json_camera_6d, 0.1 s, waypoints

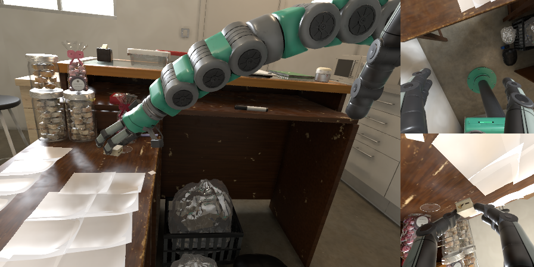R -222 30 588, -73 56 38, -41 9 -91, 29, tips 0 -19 147, 12 20 148, -12 34 146. L 132 -4 145, -9 93 35, 24 -32 92, 126, tips 0 75 145, 12 -74 147, -12 -74 147. Camera 323, 9 -93 -35
{"right": {"position": [-0.222, 0.030, 0.588], "rotation": [0.543, 0.824, -0.161, -0.407, 0.091, -0.909], "gripper": 0.029, "thumb": [0.000, -0.019, 0.147], "index": [0.012, 0.020, 0.148], "middle": [-0.012, 0.034, 0.146]}, "left": {"position": [0.132, -0.004, 0.145], "rotation": [-0.967, -0.165, 0.193, 0.237, -0.323, 0.916], "gripper": 0.126, "thumb": [0.000, 0.075, 0.145], "index": [0.012, -0.074, 0.147], "middle": [-0.012, -0.074, 0.147]}}

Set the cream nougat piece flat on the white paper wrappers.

{"right": {"position": [-0.242, 0.056, 0.513], "rotation": [0.580, 0.807, -0.106, -0.320, 0.106, -0.941], "gripper": 0.015, "thumb": [0.000, -0.014, 0.145], "index": [0.012, 0.012, 0.145], "middle": [-0.012, 0.034, 0.146]}, "left": {"position": [0.132, -0.004, 0.145], "rotation": [-0.967, -0.165, 0.193, 0.237, -0.324, 0.916], "gripper": 0.126, "thumb": [0.000, 0.075, 0.145], "index": [0.012, -0.074, 0.147], "middle": [-0.012, -0.074, 0.147]}}
